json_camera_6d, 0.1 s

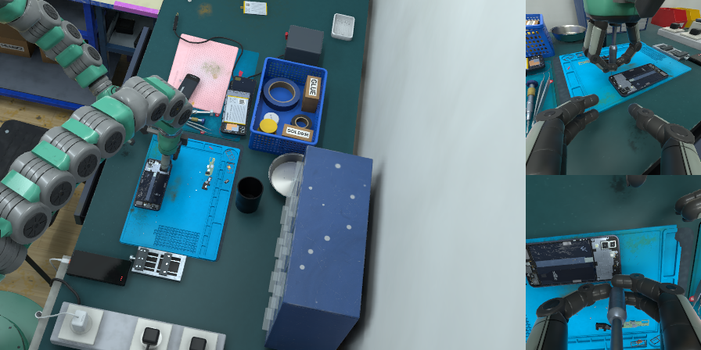R -254 -38 1759, -14 52 84, 20 -82 54, 1, tips 0 -10 129, 12 6 131, -12 10 131. L -344 -114 1779, 59 78 21, -64 61 -47, 40, tips 0 29 145, 12 -28 146, -12 -28 147. Camera 1531, 13 -53 -84
{"right": {"position": [-0.254, -0.038, 1.759], "rotation": [-0.970, -0.242, -0.006, 0.200, -0.817, 0.541], "gripper": 0.001, "thumb": [0.000, -0.010, 0.129], "index": [0.012, 0.006, 0.131], "middle": [-0.012, 0.010, 0.131]}, "left": {"position": [-0.344, -0.114, 1.779], "rotation": [0.498, -0.142, -0.856, -0.639, 0.607, -0.472], "gripper": 0.040, "thumb": [0.000, 0.029, 0.145], "index": [0.012, -0.028, 0.146], "middle": [-0.012, -0.028, 0.147]}}

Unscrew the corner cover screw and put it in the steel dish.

{"right": {"position": [-0.252, -0.036, 1.761], "rotation": [-0.983, 0.037, -0.182, -0.127, -0.850, 0.512], "gripper": 0.000, "thumb": [0.000, -0.008, 0.127], "index": [0.012, 0.004, 0.130], "middle": [-0.012, 0.009, 0.130]}, "left": {"position": [-0.344, -0.114, 1.779], "rotation": [0.497, -0.142, -0.856, -0.639, 0.607, -0.472], "gripper": 0.040, "thumb": [0.000, 0.029, 0.145], "index": [0.012, -0.028, 0.146], "middle": [-0.012, -0.028, 0.147]}}
